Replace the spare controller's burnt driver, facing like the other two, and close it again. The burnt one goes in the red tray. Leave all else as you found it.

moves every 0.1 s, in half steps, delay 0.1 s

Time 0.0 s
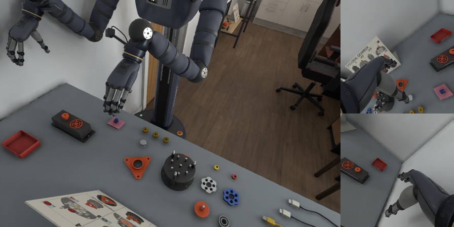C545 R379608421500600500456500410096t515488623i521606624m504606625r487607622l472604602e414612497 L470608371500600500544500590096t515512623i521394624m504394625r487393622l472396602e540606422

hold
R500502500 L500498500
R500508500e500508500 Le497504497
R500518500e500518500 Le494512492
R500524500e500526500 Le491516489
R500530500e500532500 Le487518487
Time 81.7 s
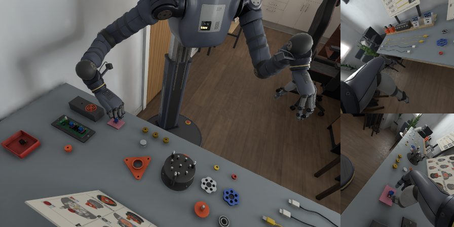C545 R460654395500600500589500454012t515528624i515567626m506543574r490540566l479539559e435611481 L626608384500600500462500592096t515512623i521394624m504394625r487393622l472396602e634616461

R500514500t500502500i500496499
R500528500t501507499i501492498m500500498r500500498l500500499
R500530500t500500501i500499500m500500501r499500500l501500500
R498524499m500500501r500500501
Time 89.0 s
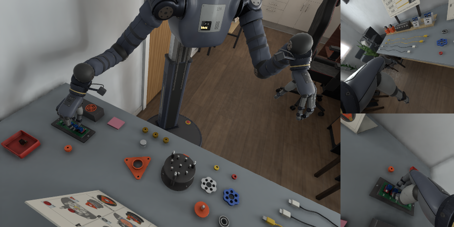C545 R422659380500600500451500413003t515535624i516561626m507545563r490543556l478541551e450625479 L626608384500600500462500592096t515512623i521394624m504394625r487393622l472396602e634616461

R500478500t500491500i499507500m500498503r500498503l500500503
R501462504i500504500m500499503r500497504l500499503
R502452526500498500500t500495500m500499508r500498506l501498506
R502454549m500500505l500499504
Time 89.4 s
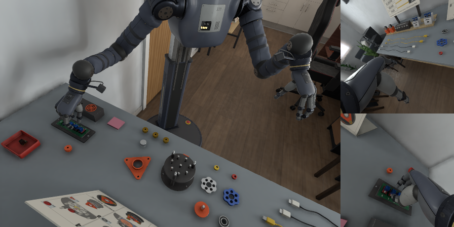C545 R422651382500600500452500412013t515527624i515567626m507544567r490540560l478540554e448624480 L626609384500600500462500592096t515512623i521394624m504394625r487393622l472396602e634616461

R503472577500498500500r500500503l500500503
R504490594500498500500m499500502r500500502l500500502
R504500594500496500500r500500502
R504504580m500500502r500500502
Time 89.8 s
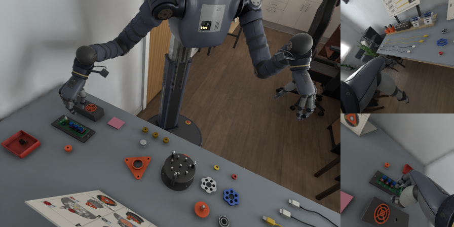C545 R422648401499600499454499411013t515527624i515567626m506543571r490540564l478539558e453622497 L626608384500600500462500592096t515512623i521394624m504394625r487393622l472396602e634616461

R502516556m500500502r500500502l500500501
R502524532501498498500m500500502
R501518515m500500502l501500501
hold
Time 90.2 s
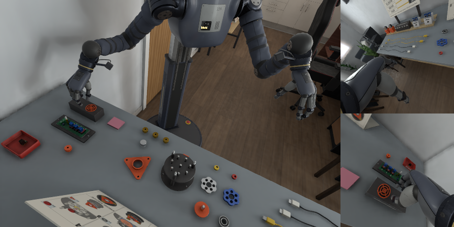C545 R423651409500600499455499411013t515527624i515567626m506543573r490540566l478539559e457621506 L626608384500600500462500592096t515512623i521394624m504394625r487393622l472396602e634616461

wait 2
Rt500499500i500502500m500500501
Rt500491502i500512502m499501512
Rt500477502i501524502m498513534
Rt500467499i504532499m497542547
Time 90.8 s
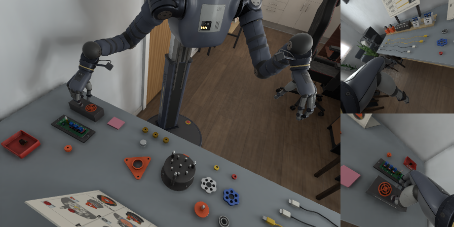C545 R423651409500600499455500411021t514522625i515574627m506543581r490540566l479539559e457621506 L626608384500600500462500592096t515512623i521394624m504394625r487393622l472396602e634616461

Rt501470497i508524497m500555539
Ri507516497m502550518
Rm503528503
Rm501512499
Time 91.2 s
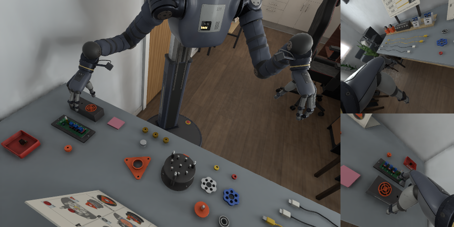C545 R423651409500600499455500411096t515489623i523604625m506599626r490540566l479539559e457621506 L626608384500600500462500592096t515512623i521394624m504394625r487393622l472396602e634616461

hold
hold
R499500502
hold
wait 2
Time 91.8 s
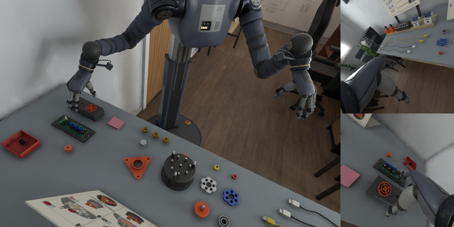C545 R423651409500600499455500411096t515488623i523606624m506606625r490540566l479539559e457621506 L626608384500600500462500592096t515512623i521394624m504394625r487393622l472396602e634616461

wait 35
R500516500500502500500t500504501i500497501m500498500
R501532503t500515501i500486501m500490500
R501536503500502500500t500515501i500485501m500488500
R502530501i500488500m500488500
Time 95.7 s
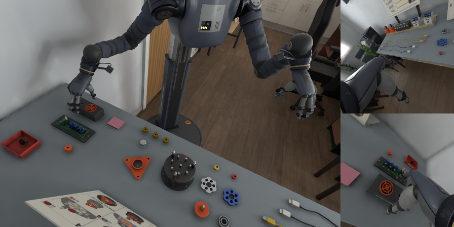C545 R423657410500600500454500411080t516500625i523593626m506598625r490540566l479539559e460622506 L626608384500600500462500592096t515512623i521394624m504394625r487393622l472396602e634616461

R500518500m500495500
Rm500495500
hold
hold
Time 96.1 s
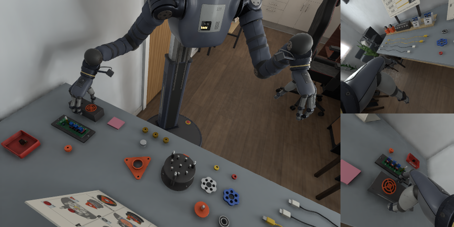C545 R423659410500600500454500411071t515504624i523589625m506591625r490540566l479539559e461623506 L626608384500600500462500592096t515512623i521394624m504394625r487393622l472396602e634616461

Rt500505500i500496500m500496500
Rt500513500i500488500m500489500
Rm500488500
Rt500504500i500499500m500498500
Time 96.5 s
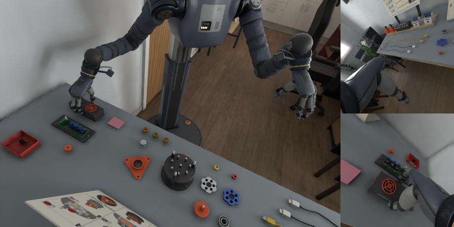C545 R423659410500600500453500411055t515511624i523581626m506581626r490540566l479539559e461623506 L626608384500600500462500592096t515512623i521394624m504394625r487393622l472396602e634616461

Rt500512499i500496500m500497499r500500498l500500499
Rt501523497i499490499m500492498r500500497l500500497
R500496500t502528495i499485498m500487497
R500480500r500500497
R500458500t502528494i499483498m500484497r500500497l501501498
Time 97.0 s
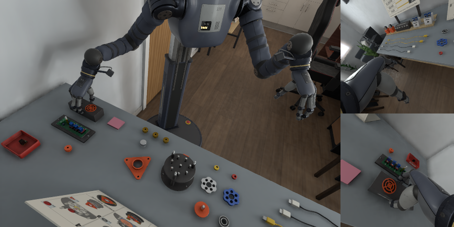C545 R423658410500600500453500412053t515514624i523582625m506582625r490540563l479539557e460622506 L626608384500600500462500592096t515512623i521394624m504394625r487393622l472396602e634616461

R500436500t502529494l501501498
R500424494r500500497l500501498
R492432468l500500498
R482450437500498500500t503530493r500501497l500500498
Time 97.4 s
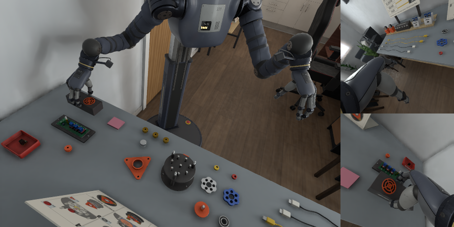C545 R423644408500600499453499411052t515514625i524580626m506581625r490540560l479541554e453619502 L626608384500600500462500592096t515512623i521394624m504394625r487393622l472396602e634616461

R477474414
R477492407l500501498
R479508419r499501498
R483522437
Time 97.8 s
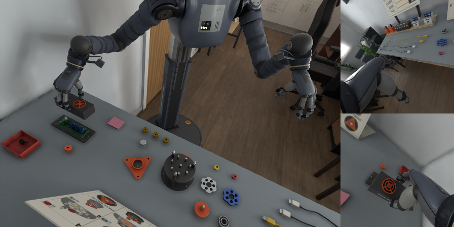C545 R418640390500600500454500411052t516514625i524581626m506581625r490541557l479541552e443618484 L626608384500600500462500592096t515512623i521394624m504394625r487393622l472396602e634616461

R491538465
R496546488r500502499
R500544500
R501532503
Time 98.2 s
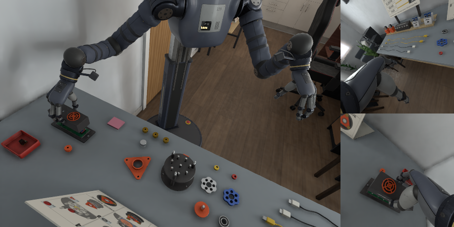C545 R416648383500600500454500411052t516514624i524581626m506581625r490543556l478541551e444620481 L626608384500600500462500592096t515512623i521394624m504394625r487393622l472396602e634616461

R502518501
hold
hold
hold
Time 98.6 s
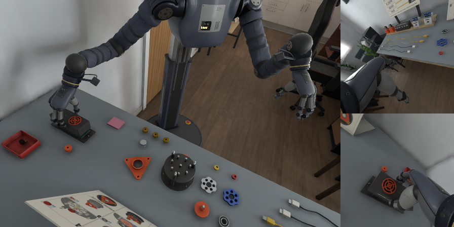C545 R416652383500600499454499411052t516514624i524581626m506581625r490543556l478541551e445621481 L626608384500600500462500592096t515512623i521394624m504394625r487393622l472396602e634616461

R499506502
R499514502499500502500
R499520502
R500520500
R500518500
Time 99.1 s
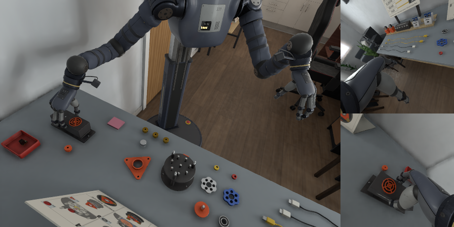C545 R416655383499600499454499411052t516514624i524581626m506581625r490543556l478541551e446622482 L626608384500600500462500592096t515512623i521394624m504394625r487393622l472396602e634616461

R500514500
hold
R500504500
hold
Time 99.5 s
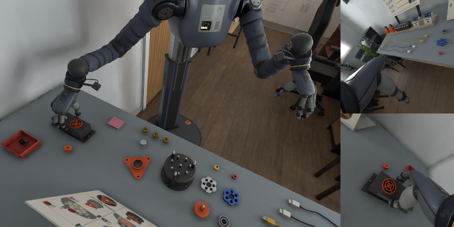C545 R416657383499600499454499411052t516514624i524580626m506581625r490543556l478541551e447622482 L626608384500600500462500592096t515512623i521394624m504394625r487393622l472396602e634616461

R500502500t502529494m499487497
Rt502522497i499489499m499490498
R500504500t501507500i500496500m500496500
Rt500499500i500501500m500501500
Rt500498500i500502500m500502500
R500500500t500497500i500503500m500503500
R500480500t500496500i500504500m500504500
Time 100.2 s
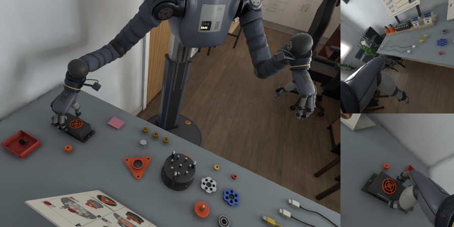C545 R416657383499600499454499411058t516510625i524583626m506584626r490543556l478541551e447622482 L626609384500600500462500592096t515512623i521394624m504394625r487393622l472396602e634616461

R501458496t500494500i500506500m500506500r500498504l500499502e482486496
R504450476t500496500i500503500m500503500r500499503l500498505
R509454450r500498507l500499504
R513474426501500498500r500499504
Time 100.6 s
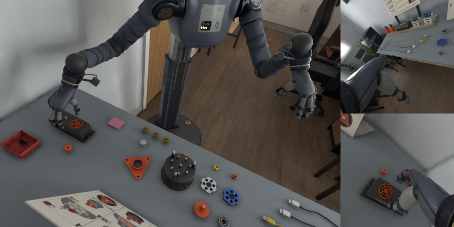C545 R417648378499600499454499411067t516506625i524587626m506588626r490542560l478540555e443620476 L626608384500600500462500592096t515512623i521394624m504394625r487393622l472396602e634616461

R513492412t499500500l500500502
R513500413r500500502
R513504426t500501500r500500502
R510516453t500501500r500500502l501500502
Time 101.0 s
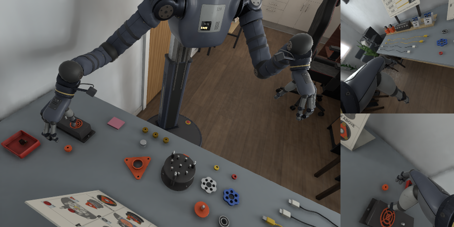C545 R420648360500600500454500411067t515506625i524587626m506587626r490541563l478540557e441618459 L626609384500600500462500592096t515512623i521394624m504394625r487393622l472396602e634616461

R507526475r500500502
R503520491500500500500
R501508498r500499501l500500501
hold
